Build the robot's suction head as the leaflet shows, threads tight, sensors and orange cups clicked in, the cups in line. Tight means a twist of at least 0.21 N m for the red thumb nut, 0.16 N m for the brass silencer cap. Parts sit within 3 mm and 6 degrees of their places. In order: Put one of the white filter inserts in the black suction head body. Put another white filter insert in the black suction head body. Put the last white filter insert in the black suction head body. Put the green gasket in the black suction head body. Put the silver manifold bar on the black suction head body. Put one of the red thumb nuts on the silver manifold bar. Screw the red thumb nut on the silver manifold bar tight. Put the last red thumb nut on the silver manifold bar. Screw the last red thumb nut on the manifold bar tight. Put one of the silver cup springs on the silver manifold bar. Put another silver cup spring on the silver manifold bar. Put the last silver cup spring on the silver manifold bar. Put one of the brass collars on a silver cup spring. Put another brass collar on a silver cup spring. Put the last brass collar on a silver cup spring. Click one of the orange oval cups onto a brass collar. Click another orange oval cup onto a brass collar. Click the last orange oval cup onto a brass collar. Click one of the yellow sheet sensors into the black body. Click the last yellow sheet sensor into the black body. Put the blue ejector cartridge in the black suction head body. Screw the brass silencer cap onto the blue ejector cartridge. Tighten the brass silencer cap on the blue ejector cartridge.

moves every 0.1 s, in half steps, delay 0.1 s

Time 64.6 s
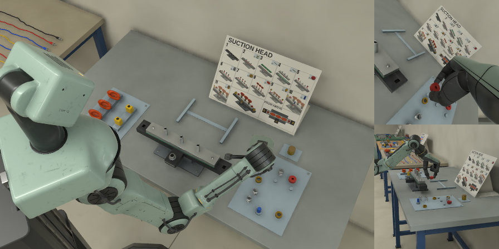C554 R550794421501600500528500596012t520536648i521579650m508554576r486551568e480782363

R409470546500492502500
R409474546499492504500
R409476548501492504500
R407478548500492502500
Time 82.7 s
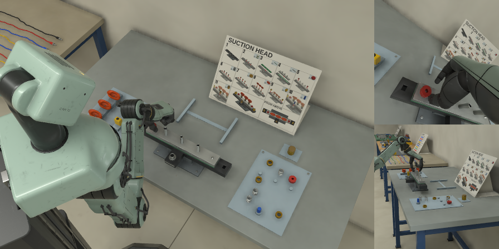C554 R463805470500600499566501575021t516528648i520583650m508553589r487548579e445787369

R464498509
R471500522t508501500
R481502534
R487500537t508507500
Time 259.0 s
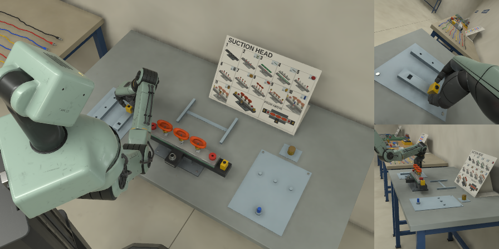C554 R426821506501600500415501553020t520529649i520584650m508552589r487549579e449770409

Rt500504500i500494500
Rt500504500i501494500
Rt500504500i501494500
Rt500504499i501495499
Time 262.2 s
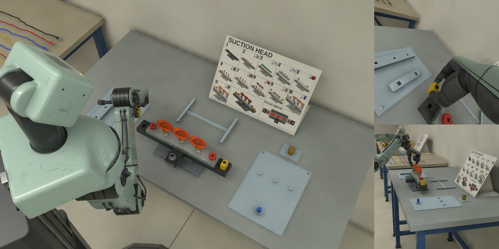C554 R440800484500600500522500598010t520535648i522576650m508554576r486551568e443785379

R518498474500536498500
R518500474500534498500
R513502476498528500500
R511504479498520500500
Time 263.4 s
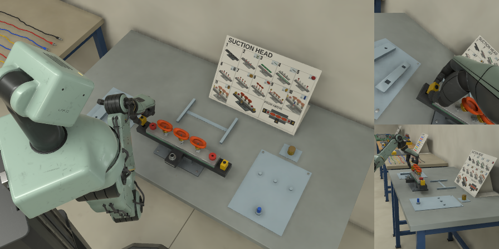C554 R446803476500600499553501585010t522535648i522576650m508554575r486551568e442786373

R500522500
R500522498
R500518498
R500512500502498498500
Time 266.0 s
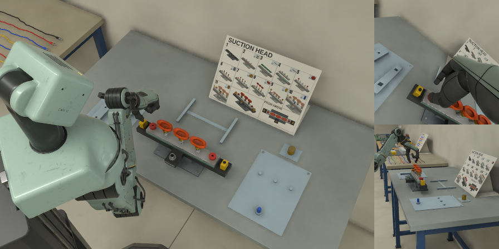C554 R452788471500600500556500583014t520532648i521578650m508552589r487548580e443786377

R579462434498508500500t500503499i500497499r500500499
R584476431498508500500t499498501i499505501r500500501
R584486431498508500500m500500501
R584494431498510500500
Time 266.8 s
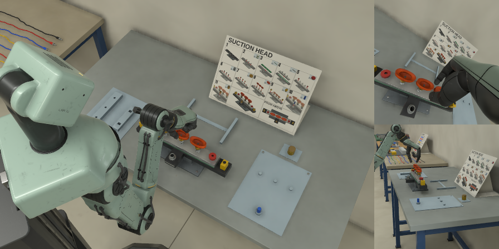C554 R491780439500600500567500575013t519534649i520578650m508553590r486548579e451788363

R582516430498510498500
R582518430498510498500
R584518433500510498500
R582524432500510500500
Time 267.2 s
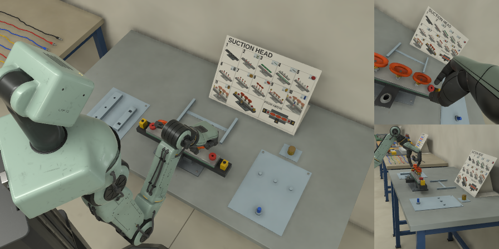C554 R507784426500600500571500570013t519534649i520578650m508553590r486548579e450789357

R582526432498508500500
R582528432498508498500
R579530434498510498500
R579534436498510498500
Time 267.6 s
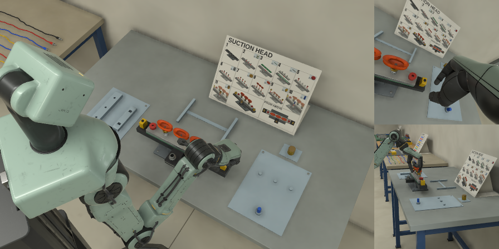C554 R525789411499600500576500566013t519534649i520578650m508553590r486548579e451789354

R579536434498510498500
R579538434498510498500
R577542438498508498500
R570544443500508498500
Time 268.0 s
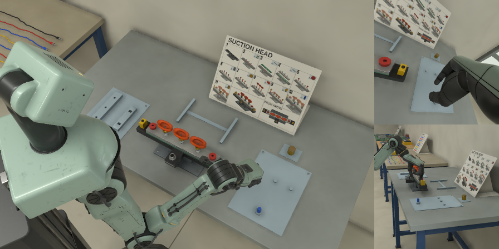C554 R545799395499600500580501560013t519534649i520578650m508553590r486548579e455789353

R561542450500508498500
R552540459498508498500
R541536467498506498500
R529530478498504498500
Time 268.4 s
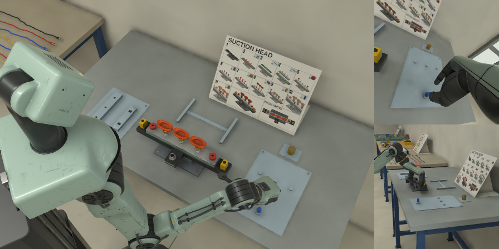C554 R555807386499600500583500556013t519534649i520578650m508553590r486548579e458788352

R518522486
R509510493
R502502498
hold
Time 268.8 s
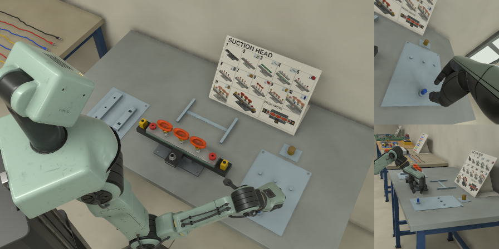C554 R559810383500600500584500555013t519534649i520578650m508553590r486548579e459788352

hold
R497520508
R494538511
R493544509
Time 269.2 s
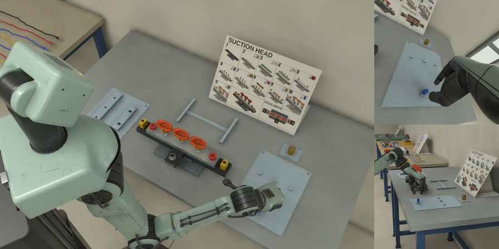C554 R559814384500600500584500555013t519534649i520578650m508553590r486548579e458788352

R495540507
R497534504
R500526500t500503500i500498500
R500514500t500507500i500495500
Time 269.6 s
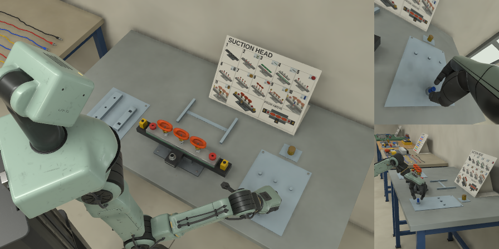C554 R558822385500600500584500555012t519534649i520578650m508553590r486548579e454789352

R500506500i501495500
Rt500506500i501495500
Rt500505500i501495500
Rt500505500i500495500
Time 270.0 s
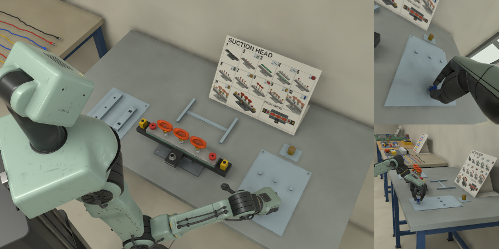C554 R558823385500600500584500555002t519541649i521573650m508553590r486548579e453789351

Rt500504499i500497499m500500499
Rt501508497i501492497m500500497r500500498
Rt501513495i502488495m500499496r500500496
Rm500500496
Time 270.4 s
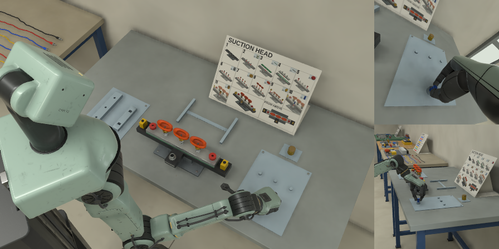C554 R558823385500600500584500555000t519543649i521571650m508553587r486549577e453789351

Rt501513496i502488496m500500496r500500497
R500496500m500500496r500500497
R500476500m500500496r500500497
R496454503m500500496r500501497
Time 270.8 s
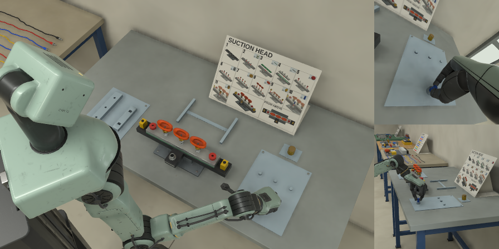C554 R558822385500600500584500555000t519543649i521571650m508553582r486549574e453789351

R480438511500502500500m500500496r500501497
R463430523
R441438536500502500500t502513496m500501497r500501497
R425452548500502502500
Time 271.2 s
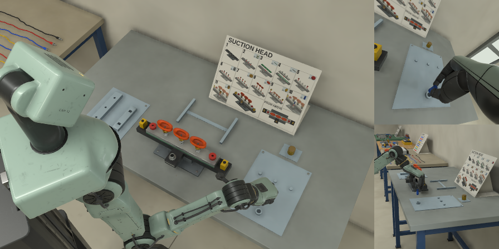C554 R552808389501600500584499554000t519543649i521571650m508553578r486550570e454789352

R416462555500502502500
R412470557500502502500m500500499r500502499
R412478557500502502500
R412482557502502502500
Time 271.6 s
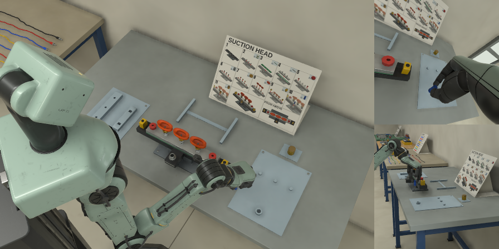C554 R533800401501600499585500552000t519543649i521571650m508554576r486552568e445789350

R414486553502502502500
R419490550500502502500
R423492550
R425494548502502502500
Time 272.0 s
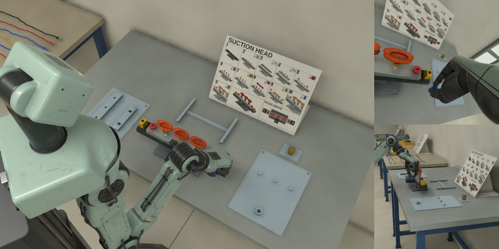C554 R515797412501600499587500550000t519543649i521571650m508554576r486552568e439789345

R427494547
R429496547
R429498547500502502500
R427502547
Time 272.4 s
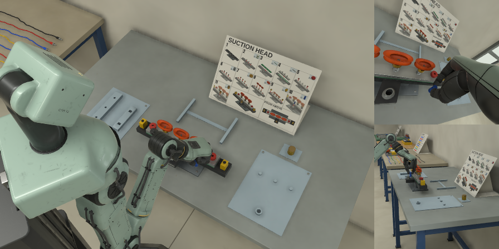C554 R496796424501600499588499548000t519543649i521571650m508554576r486552568e441789342

R425504548502502502500
R432504543
R443506537500500502500
R458508529
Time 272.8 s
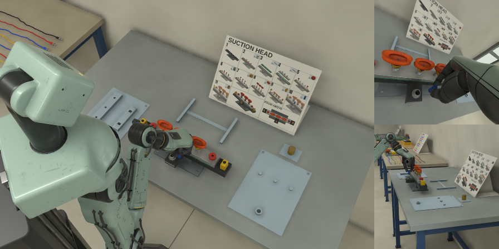C554 R483797432501600500588499547000t519543649i521571650m508554576r486552568e443789344

R471508520500500502500
R485504510
hold
R500500500
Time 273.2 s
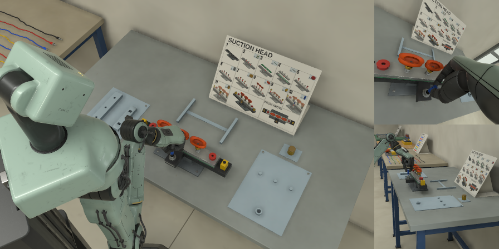C554 R477798436501600500588500547000t519543649i521571650m508554576r486552568e444789347

hold
hold
R498508500
R498518500502500498500
R498524498503500496500
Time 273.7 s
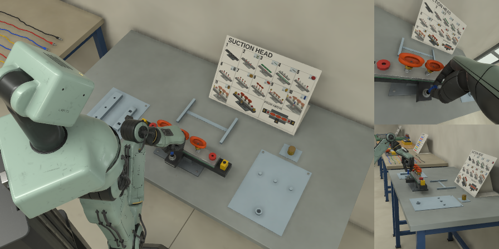C554 R477799436500600500588500547000t519543649i521571650m508554576r486552568e444789347

R498524498503500494500
R498522500
R498522500501500496500
R500520500
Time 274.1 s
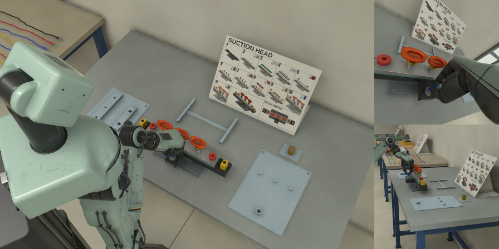C554 R477804435503600501588496547000t519543649i521571650m508554576r486552568e444789341

R500516500502500498500
R500508500502500498500
R500502500
hold
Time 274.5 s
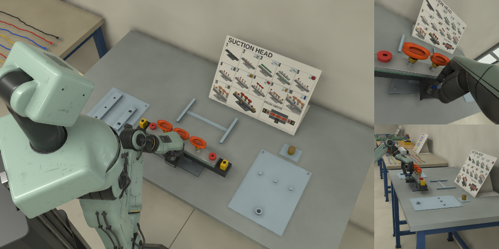C554 R477807435505600502588494547000t519543649i521571650m508554576r486552568e444789339

hold
Rt501509498i501492498
R500500500t500502500i500498500
Rt500499500i500501500
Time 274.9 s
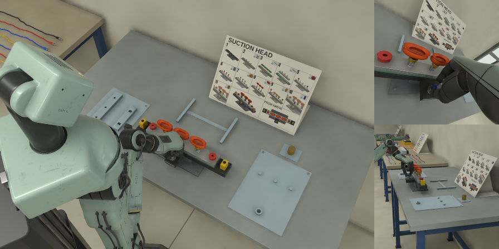C554 R477807436505600502588494547000t519543649i521571650m508554576r486552568e444789339

hold
Rt500499499i500501499
R500498500
R500478500t500497500i499504500
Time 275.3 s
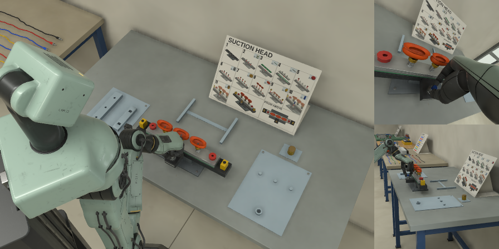C554 R477807436505600502588494547003t519541649i521573650m508554576r486552568e444789339

R504452501t500496500i499503500m500500502r500499502
R514430500500498500500t500493500i499505500r500498505
R529420498498496502500t501491500i499508500m500499508r500499506
R555424493498494502500t501490500i499510500m500499505r500499506
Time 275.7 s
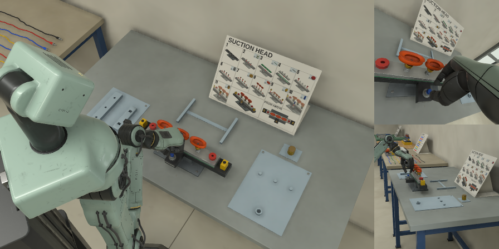C554 R479795435505600502588494548012t519535648i521578650m508554578r486551571e444789348

R580440493498494500500t500492500m500497506r500499506
R592462492498494500500t500496500i500503500m500498505r500498505
R594480492m499501506
R598496493500496500500
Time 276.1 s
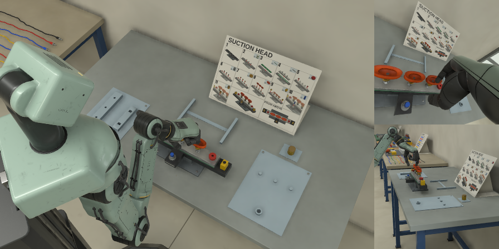C554 R494784434504600502585496552023t519526648i520586650m509551585r486549578e447789357

R600506495500494500500m500501502r500500501
R603512496500494500500
R605518498500496498500
R607524500500496498500
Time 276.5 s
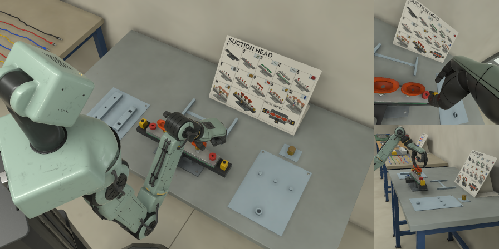C554 R516785433502600501583497556024t519526648i520587650m508552589r486548580e454788363

R605528502500496500500
R604530504500494500500
R604534508500494498500
R602536510500496498500
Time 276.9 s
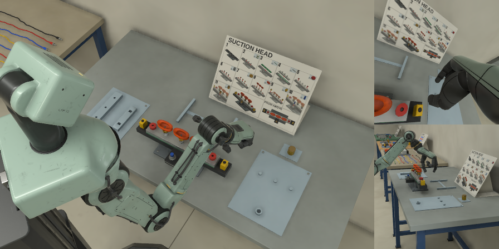C554 R539790433501600501581499559024t519526648i520587650m508552589r486549580e465786367

R601536512500496498500
R601538516500494498500
R601540517500494500500
R600540521500496500500
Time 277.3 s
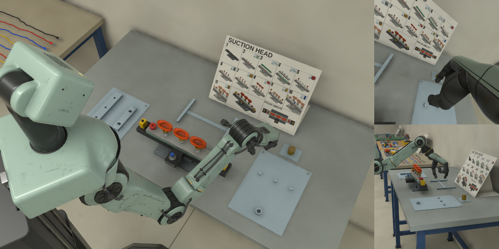C554 R562798436501600500578499563024t519526648i520587650m508552589r486549580e478781372

R598540525500496498500
R591538528500496498500
R583536531502496498500
R572530532502496498500
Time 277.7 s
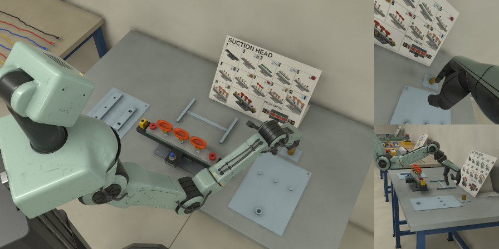C554 R584806441499600499575501566024t519526648i520587650m508552589r486549580e493773377

R559526530500496498500
R543520526
R528516520
R514510514
